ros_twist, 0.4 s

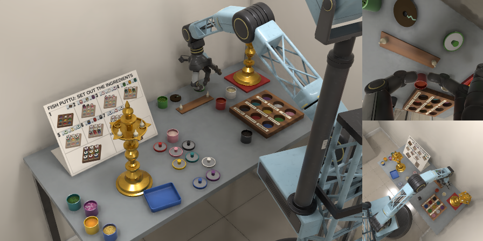R 826 185 86, -17 -13 -98, 67 -74 -2, 21, tips 0 -23 158, 30 125 157, 0 21 160, -30 124 157. Base. Camera -792 842 1284, 74 -25 -63, -32 -95 0

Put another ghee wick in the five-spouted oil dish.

twist: {linear: {x: 0.044, y: -0.069, z: -0.064}, angular: {x: -0.01, y: 0.00, z: -0.13}}
gripper: {position: 0.021}
thumb: {thumb_x: 0.000, thumb_y: 0.000, thumb_z: 0.000}
index: {index_x: 0.000, index_y: 0.000, index_z: 0.000}
middle: {middle_x: 0.000, middle_y: 0.000, middle_z: 0.000}
ring: {ring_x: 0.000, ring_y: 0.000, ring_z: 0.000}
cmd_vel: {linear: {x: 0.000, y: 0.000}, angular: {z: 0.000}}
